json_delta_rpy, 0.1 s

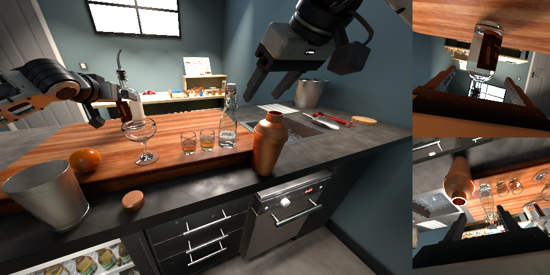R 412 -204 235, 56 8 -83, -14 99 0, 68. L 664 190 187, 92 -13 -37, 14 99 0, 110. Head -11 29. Camera 129 -18 295, 86 -17 -48, -20 -98 0

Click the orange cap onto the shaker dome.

{"right": {"position": {"x": -3.3, "y": 23.3, "z": -3.0}, "rotation": {"roll": 0.0, "pitch": 0.0, "yaw": 1.6}, "grip": 0.64}}
